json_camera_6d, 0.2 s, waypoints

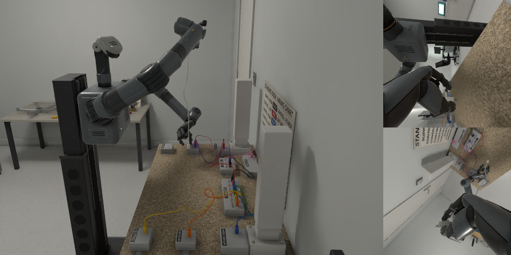R 20 -460 1531, 12 -57 81, 14 82 55, 3, tips 15 32 123, 24 58 125, 6 45 63, -14 43 56. L -28 86 1753, 27 84 -48, 86 2 51, 16, tips 17 -24 124, 26 -69 125, 6 -43 75, -13 -40 67. Base. Camera 808, 0 -94 -34
{"right": {"position": [0.020, -0.460, 1.531], "rotation": [0.983, -0.046, -0.179, 0.139, 0.822, 0.553], "gripper": 0.003, "thumb": [0.015, 0.032, 0.123], "index": [0.024, 0.058, 0.125], "middle": [0.006, 0.045, 0.063], "ring": [-0.014, 0.043, 0.056]}, "left": {"position": [-0.028, 0.086, 1.753], "rotation": [-0.439, 0.548, 0.712, 0.858, 0.020, 0.513], "gripper": 0.016, "thumb": [0.017, -0.024, 0.124], "index": [0.026, -0.069, 0.125], "middle": [0.006, -0.043, 0.075], "ring": [-0.013, -0.040, 0.067]}, "base": [0.000, 0.000, 0.000]}

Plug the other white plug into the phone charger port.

{"right": {"position": [0.020, -0.460, 1.530], "rotation": [0.983, -0.045, -0.179, 0.139, 0.822, 0.553], "gripper": 0.001, "thumb": [0.018, 0.041, 0.121], "index": [0.023, 0.049, 0.122], "middle": [0.006, 0.045, 0.063], "ring": [-0.013, 0.042, 0.056]}, "left": {"position": [-0.029, 0.085, 1.754], "rotation": [-0.439, 0.548, 0.712, 0.858, 0.020, 0.513], "gripper": 0.014, "thumb": [0.017, -0.024, 0.124], "index": [0.026, -0.069, 0.125], "middle": [0.006, -0.044, 0.074], "ring": [-0.013, -0.040, 0.066]}, "base": [0.000, 0.000, -0.001]}
